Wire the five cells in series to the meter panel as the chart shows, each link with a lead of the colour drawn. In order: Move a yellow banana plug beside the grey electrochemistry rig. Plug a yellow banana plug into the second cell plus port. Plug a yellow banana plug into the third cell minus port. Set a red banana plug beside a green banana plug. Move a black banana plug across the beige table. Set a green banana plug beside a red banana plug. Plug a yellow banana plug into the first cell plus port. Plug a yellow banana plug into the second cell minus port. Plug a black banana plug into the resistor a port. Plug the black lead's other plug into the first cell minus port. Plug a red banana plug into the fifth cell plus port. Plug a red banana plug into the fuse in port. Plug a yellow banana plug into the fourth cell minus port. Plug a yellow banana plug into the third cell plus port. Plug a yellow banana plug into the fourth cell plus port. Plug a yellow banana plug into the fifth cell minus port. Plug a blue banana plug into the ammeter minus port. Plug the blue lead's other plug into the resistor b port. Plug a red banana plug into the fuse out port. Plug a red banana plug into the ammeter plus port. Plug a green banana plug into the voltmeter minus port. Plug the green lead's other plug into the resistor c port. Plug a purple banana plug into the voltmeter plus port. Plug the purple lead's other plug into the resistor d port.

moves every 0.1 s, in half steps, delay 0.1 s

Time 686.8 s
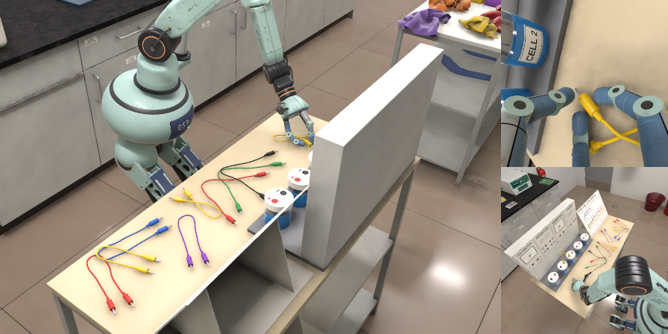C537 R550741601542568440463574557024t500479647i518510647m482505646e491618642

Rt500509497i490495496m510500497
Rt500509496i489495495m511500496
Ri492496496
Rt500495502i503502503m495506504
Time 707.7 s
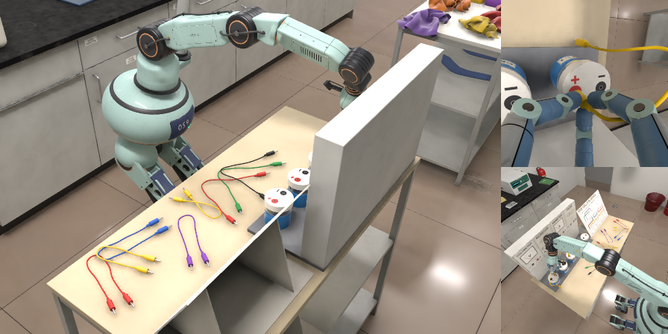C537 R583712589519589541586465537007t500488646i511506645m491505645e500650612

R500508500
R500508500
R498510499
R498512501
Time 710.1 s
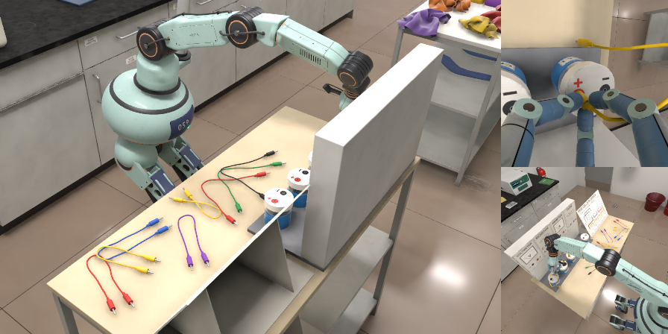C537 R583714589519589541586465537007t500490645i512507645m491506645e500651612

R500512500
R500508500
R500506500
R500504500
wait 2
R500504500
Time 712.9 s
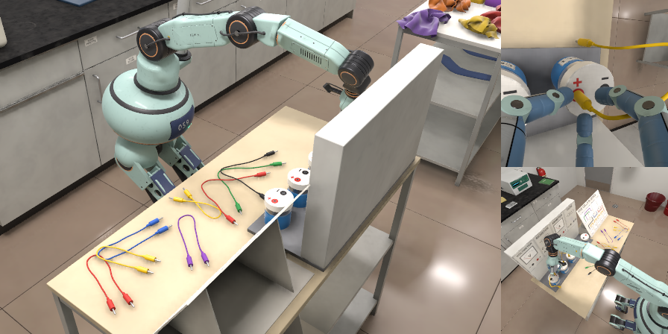C537 R583714589518589541586465537028t500477646i519511647m481511647e500651612

R494496498
R491490495
R485486493
R481482492
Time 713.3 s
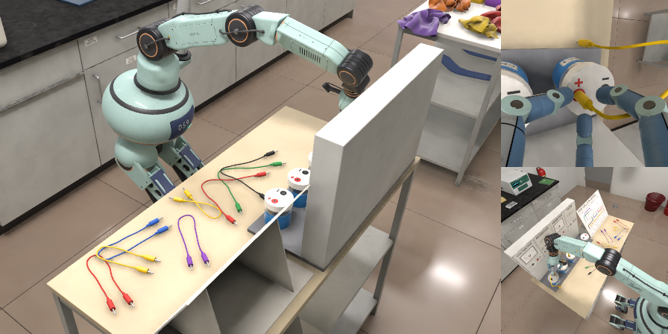C537 R582712589518589541586465537028t500478646i520511647m481511647e499648612

R480478490
R480480492501500502500t500499500m499501500
R477484501503500505500
R472490510505502506500
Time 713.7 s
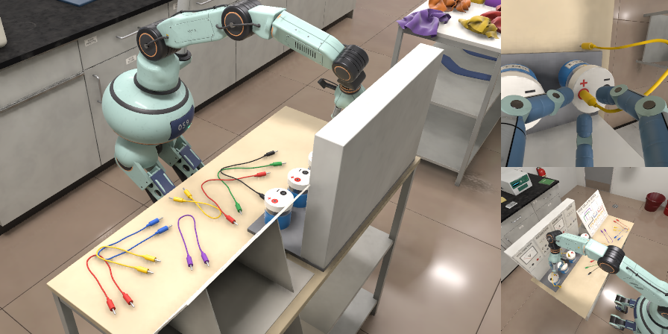C537 R577708587518589542586466537029t500478646i520511647m481511647e496643612

R462490516509506505500
R460494515511512499500
R474496511512518489500
R486498506512522483500
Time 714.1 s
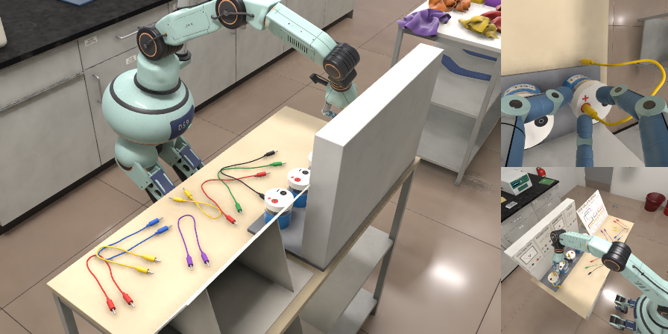C537 R570706590520586546589464529030t500477646i520511647m480512647e489632614

R488500507510524482500
R483500509507528483500
R479500513507530485500
R478502516504530487500
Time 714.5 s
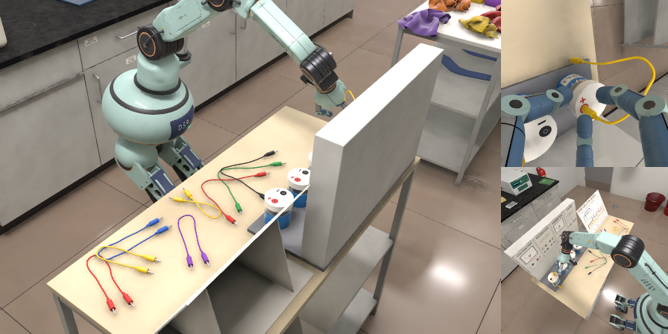C537 R568706592541579545587451509030t500477646i520511647m480512647e481621617

R479506521503530489500
R480510525501532490500
R480512523498532493500
R480514523497532495500
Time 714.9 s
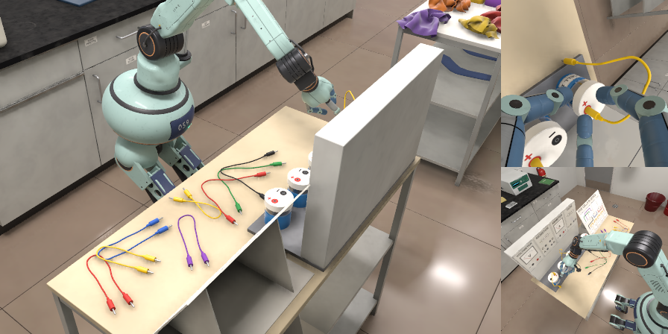C537 R564708597557574535582443488030t500477646i520511647m480512647e474611624

R480516525495532496500
R481518528492530500500
R487520528489530501500
R495522524487532502500
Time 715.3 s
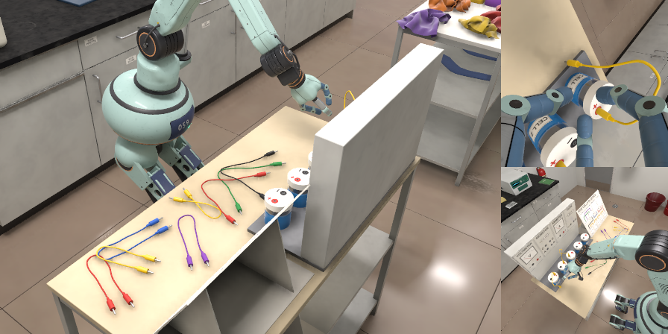C537 R560711602565574517575441472030t500477646i520511647m480512647e469605632

R502520521486530504500
R506520521483528507500
R511520520483528509500
R513522521484526512500
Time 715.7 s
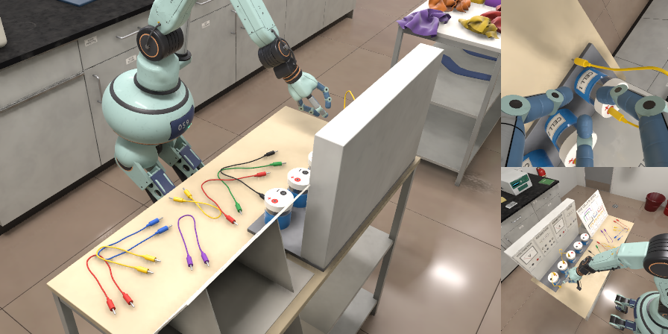C537 R561716605563577494570440463030t500477646i520511647m480512647e470603638

R517522520485526516500
R519520518487526517500t500499500i501500500
R519520520488526517500
R518524522490524518500t500498500i502501500m499501500
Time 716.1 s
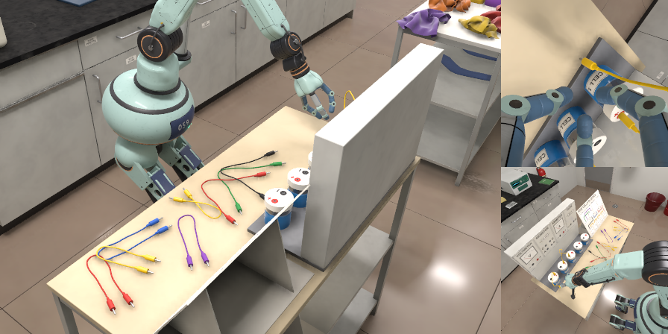C537 R564721609551582474569443455030t500477646i520511647m480512647e476606642

R522526523494522519500
R522526523497518518500t500498500i502502500m498501500
R521524521498512514500
R516518515500506508500i501501500
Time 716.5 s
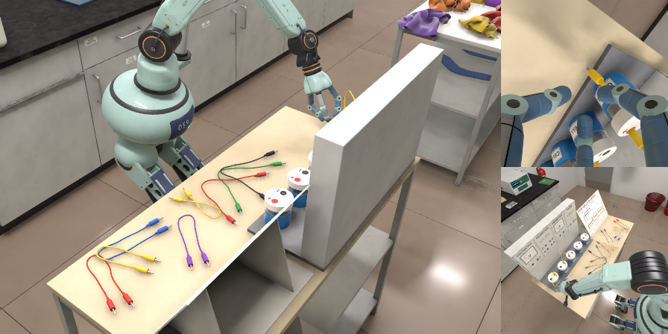C537 R568727614535587465569451447034t500475646i522513647m479513647e485612645

R508508509
hold
R500500500500500500500
hold
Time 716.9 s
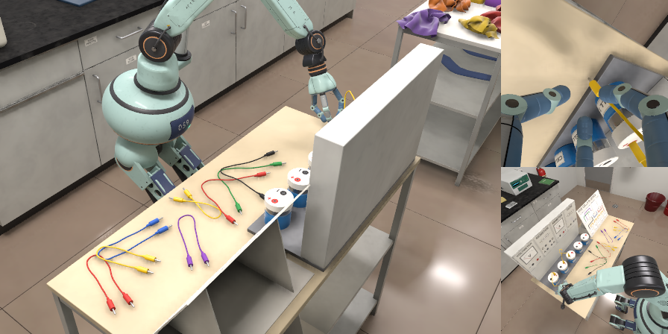C537 R569728615532588464569453445035t500474646i522513647m478513647e487613646

hold
R504504495
R509508490499500498500
R514514490
R516516490499500498500
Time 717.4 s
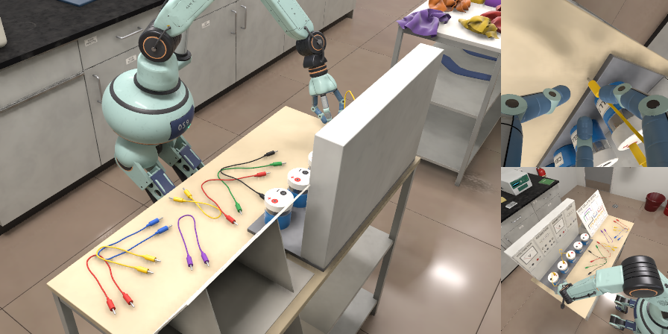C537 R571730614532587464569452446035t500474646i522513647m478513647e489615645

R516516490499500496500
R514516488497500495500
R515516486
R514516488499500498500t500501500i498499499m501499499
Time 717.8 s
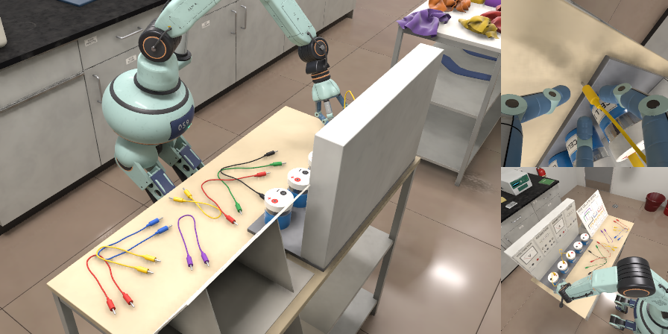C537 R574733611535586463567450446035t500474646i522513647m478513647e492618644

R514514490499500498500i499499500m500499500
R512512489499500498500m501499500
R509508490t500503499i495497498m505497499
R506506494501500498500t500499500i499500500m500501500
